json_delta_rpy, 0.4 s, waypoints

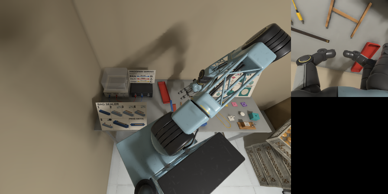R 322 -562 145, 10 4 -99, 21 98 6, 20, tips 0 -22 158, 30 125 157, 0 20 160, -30 122 160. Base. Head -32 57. Camera -1 166 1097, 46 -28 -84, -52 -85 0

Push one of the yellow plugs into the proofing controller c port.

{"arm": {"position": {"x": -77.9, "y": -128.8, "z": -33.8}, "rotation": {"roll": -0.4, "pitch": 0.4, "yaw": 6.6}, "thumb": {"thumb_x": 0.0, "thumb_y": 0.1, "thumb_z": 0.0}, "index": {"index_x": 0.0, "index_y": 0.1, "index_z": -0.1}, "middle": {"middle_x": 0.0, "middle_y": -0.3, "middle_z": -0.1}, "ring": {"ring_x": 0.0, "ring_y": 4.3, "ring_z": -4.3}}}
